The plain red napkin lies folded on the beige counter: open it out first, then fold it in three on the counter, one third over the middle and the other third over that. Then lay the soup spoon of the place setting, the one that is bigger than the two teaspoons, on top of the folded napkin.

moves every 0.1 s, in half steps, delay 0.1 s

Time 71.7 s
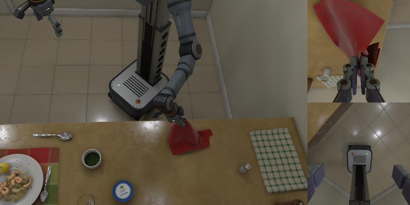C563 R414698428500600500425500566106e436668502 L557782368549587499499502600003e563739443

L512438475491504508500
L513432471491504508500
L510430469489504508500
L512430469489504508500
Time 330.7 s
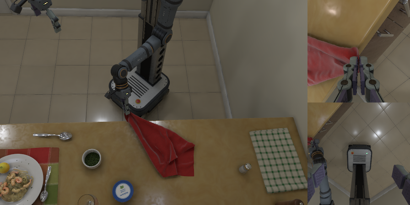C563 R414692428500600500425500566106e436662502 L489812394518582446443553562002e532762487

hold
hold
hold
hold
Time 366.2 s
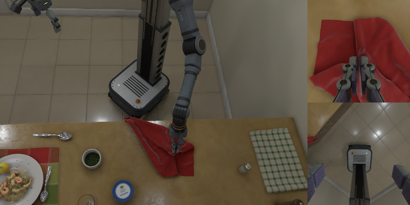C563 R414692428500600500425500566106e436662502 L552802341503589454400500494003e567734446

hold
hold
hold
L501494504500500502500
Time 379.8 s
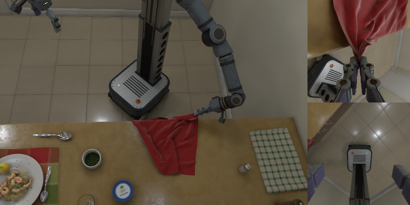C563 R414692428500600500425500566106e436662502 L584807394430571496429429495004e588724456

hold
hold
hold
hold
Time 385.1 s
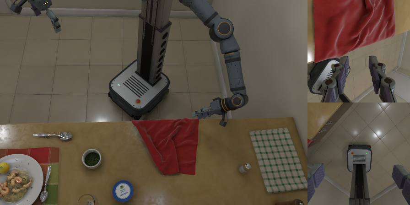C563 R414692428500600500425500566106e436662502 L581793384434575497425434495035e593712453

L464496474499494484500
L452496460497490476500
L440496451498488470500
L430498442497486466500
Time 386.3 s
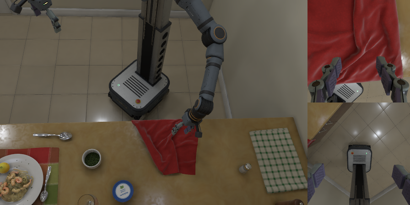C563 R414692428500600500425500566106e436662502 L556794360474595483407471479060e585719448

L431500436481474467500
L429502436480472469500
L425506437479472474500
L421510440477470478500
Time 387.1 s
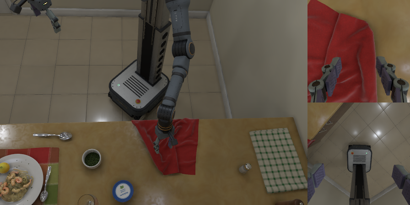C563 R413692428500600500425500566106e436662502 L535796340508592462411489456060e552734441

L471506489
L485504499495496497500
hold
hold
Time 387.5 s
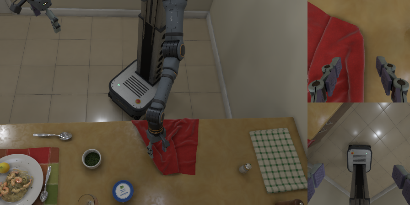C563 R413692428500600500425500566106e436662502 L529798336514590458413491451060e542734439

hold
hold
hold
hold
hold
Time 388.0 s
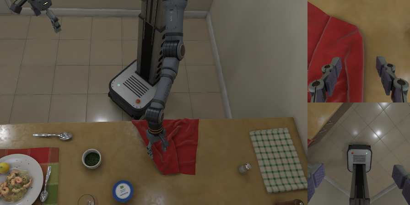C563 R414692428500600500425500566106e436662502 L529798336514589457413490451060e542734439

L503498506
hold
hold
hold
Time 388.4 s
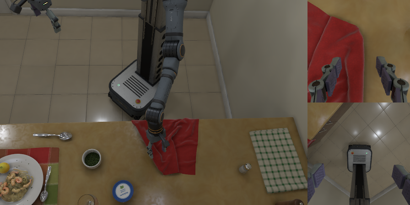C563 R414692428500600500425500566106e436662502 L529798336514589457413490451060e542734439

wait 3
R502504510
R502508510e500510500 L501494504e495504497
R502514512e500516500 Le497510496
R502518512e500522500 Le501516496
R502522512e500524500 Le501520496
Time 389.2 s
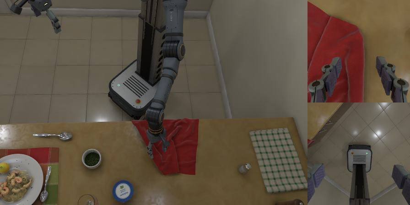C563 R414693428500600500425500566106e436663502 L529798336514589457413490451060e543735439

R502526510e500528500 Le504522497
R500532510e500532500 Le504526497
R500536510e500538500 Le503530495
R500540510e500542500 Le505532495
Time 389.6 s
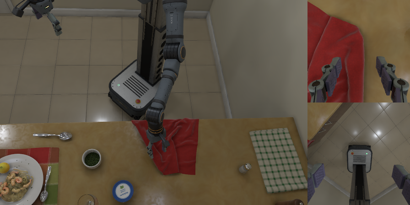C563 R414696428500600500425500566106e436666502 L529798336514589457413490451060e544738439

R502542510e500546500 Le505536495
R502546510e500550500 Le505538493
R502550512e500554500 L501494504e505540493
R502552512e500556500 Le504542491
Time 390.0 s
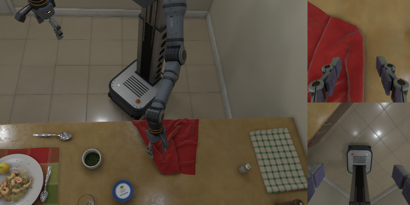C563 R414702428500600500425500566106e436673502 L529798336514589457413490451060e546744439

R502554512e500558500 Le504544491
R502558510e500560500 Le502544491
R502560510e500560500 Le502544489
R502562510e500562498 Le500544490
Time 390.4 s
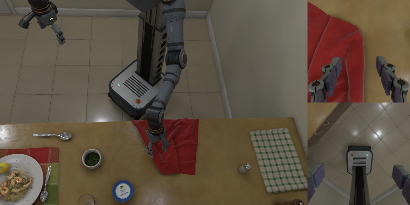C563 R414710428500600500425500566106e436681502 L529798336514589457413490451060e548751438

R502564510e500564498 Le500544488
R502566510e500564498 Le498544488
R502568510e500566498 Le497544486
R502568510e500566500 Le495544487
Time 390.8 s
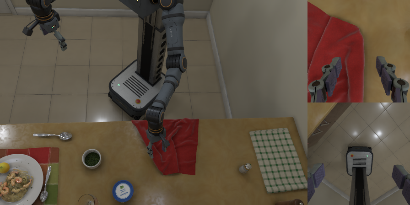C563 R414720428500600500425500566106e436690502 L529798336514589457413490451060e549758437

R502568510e500568498 Le493544487
R502568510e500568498 Le493544485
R502568510e500568498 Le491544485
R502568512e500568498 Le489544486
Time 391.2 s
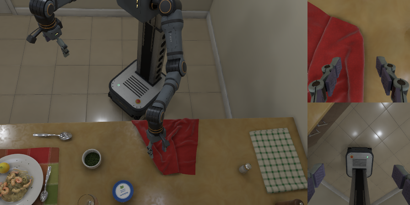C563 R414730428500600501425500566106e436699502 L529798336514589457413490451060e550765435

R502566512e500570498 Le489542486
R502564510e498570498 Le487542484
R502562510e498570498 Le485542485
R500562510e498570498 Le483542485
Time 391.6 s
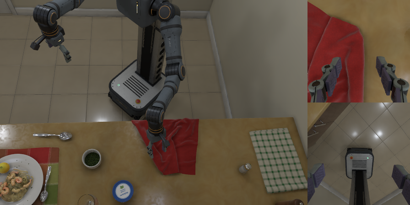C563 R414740428500600501425500566106e436709502 L529798336514589457413490451060e550772433

R500560510e498570498 L501498504e483540485
R500558510e498566498 Le481538485
R502556510e500562498 Le481536485
R502552510e500558500 Le481532487
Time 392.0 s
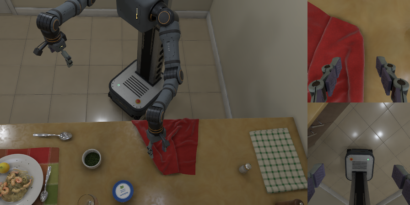C563 R414749428500600500425500566106e436719502 L529798336514589457413490451060e548778431

R502548510e500554500 Le481530487
R502544510e500548500 Le482526489
R502542508e500544500 L499498504e482524489
R502538508e500540500 Le482520491
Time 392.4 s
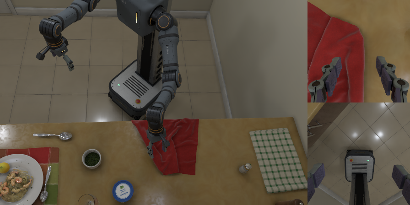C563 R414757428500600500425500566106e436727502 L530798336514589457413490451060e546783430

R502534508e500536498 Le484518493
R502530508e500532498 Le484516493
R502526510e500528500 Le487514494
R502520510 L501500504
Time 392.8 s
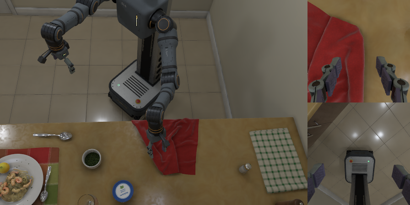C563 R414762428500600500425500566106e436733502 L529798336514589457413490451060e545786429

R502516510e500518500 Le489508496
R502512508
hold
hold
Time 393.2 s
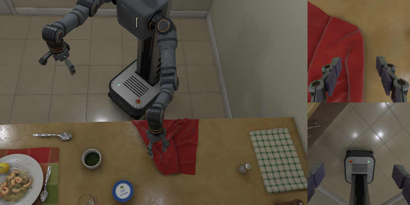C563 R414765428500600500425500566106e436735502 L529798336514589457413490451060e544787428

hold
hold
L500504502500500498500
L502514498501500496500
L500528492503498493500
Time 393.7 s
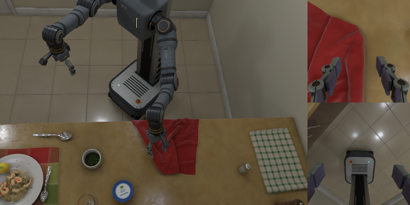C563 R414765428500600500425500566106e436736502 L529798336514589457413490451060e544787428

L501540485503498493500
L501552485504498491500
L502560487504498491500
L501560494502498491500
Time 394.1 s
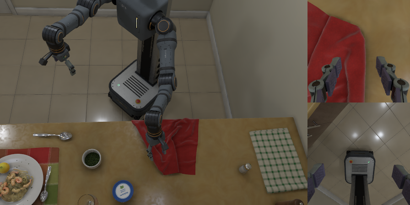C563 R414766428500600500425500566106e436736502 L530804334517590459413494450060e542788428

L502556500501498494500
L500546502
L501536504
hold
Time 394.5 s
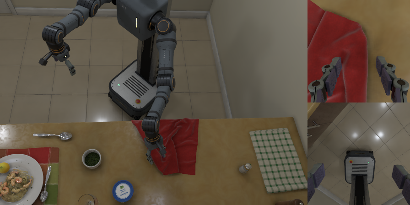C563 R414766428500600500425500566106e436736502 L530813333521589460414498449060e540790429

L501510504
hold
hold
hold
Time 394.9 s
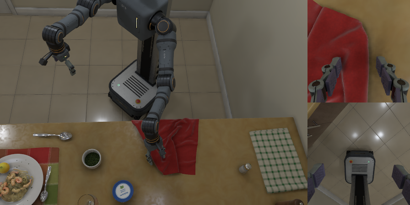C563 R414766428500600500425500566106e436736502 L530816333521589460414498449060e540791429

hold
hold
hold
L500496502
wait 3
L501498504500500500470
hold
hold
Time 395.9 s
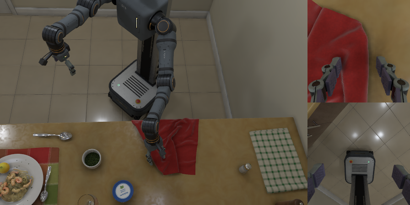C563 R414766428500600500425500566106e436736502 L530816332521589460414498449060e540791429

hold
hold
hold
hold
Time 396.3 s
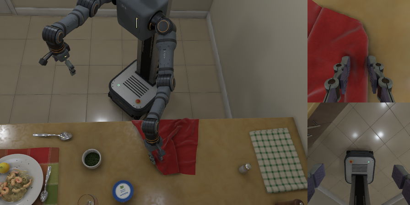C563 R414766428500600500425500566106e436736502 L530816332521589460414498449030e540791429

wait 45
L499496504500500500490
L499496504500500500490
L499496504500500500490
hold
L501498504500500500490
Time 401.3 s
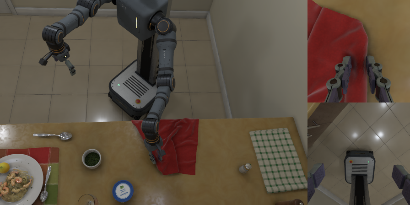C563 R414766428500600500425500566106e436736502 L530816332521589461414498449020e540791429

L501498504500500500490
L501498504500500500494
L501496504500500500495
L501496504500500500495
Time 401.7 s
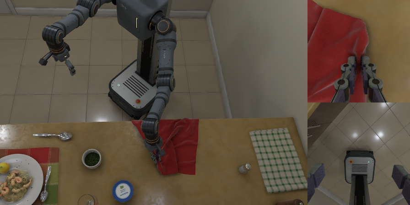C563 R414766428500600500425500566106e436736502 L530816332521589461414498449011e540791429

L501496504498500500495
hold
hold
L501496504500500500500
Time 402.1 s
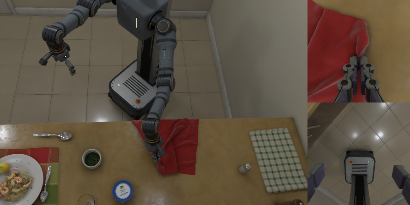C563 R414766428500600500425500566106e436736502 L530816332521589460414498449003e540791429

hold
hold
hold
hold
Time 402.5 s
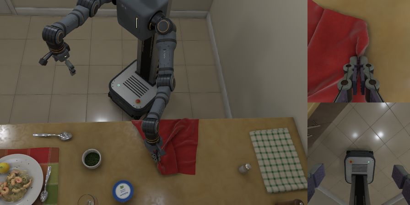C563 R414766428500600500425500566106e436736502 L530816332521589461414498449002e540791429

hold
hold
hold
hold
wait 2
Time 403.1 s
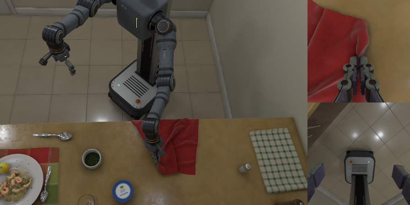C563 R414766428500600500425500566106e436736502 L530816332521589461414498449002e540791429

hold
hold
hold
hold
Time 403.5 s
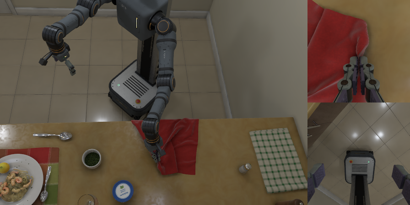C563 R414766428500600500425500566106e436736502 L530816332521589461414498449002e540791429

hold
hold
hold
hold
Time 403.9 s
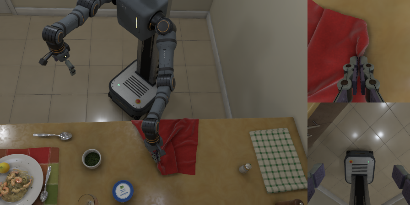C563 R414766428500600500425500566106e436736502 L530816332521589461414498449002e540791429

hold
hold
hold
hold
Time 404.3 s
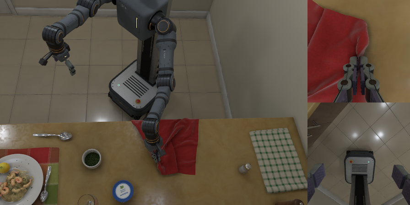C563 R414766428500600500425500566106e436736502 L530816332521589461414498449003e540791429

hold
hold
hold
hold
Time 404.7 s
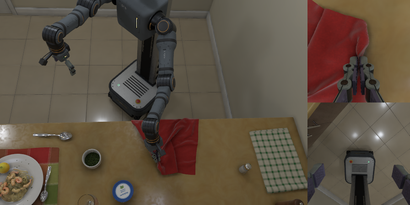C563 R414766428500600500425500566106e436736502 L530816332521589461414498449003e540791429

hold
hold
hold
hold
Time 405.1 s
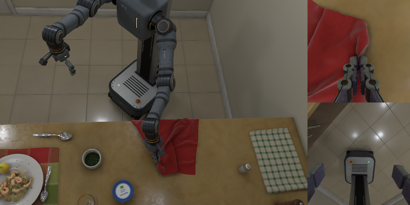C563 R414766428500600500425500566106e436736502 L530816332521589461414498449003e540791429

hold
hold
hold
hold
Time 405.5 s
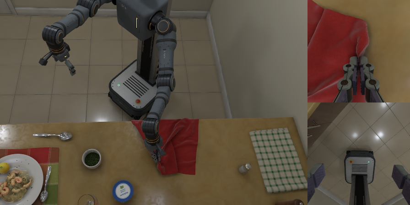C563 R414766428500600500425500566106e436736502 L530816332521589461414498449002e540791429

hold
hold
hold
hold
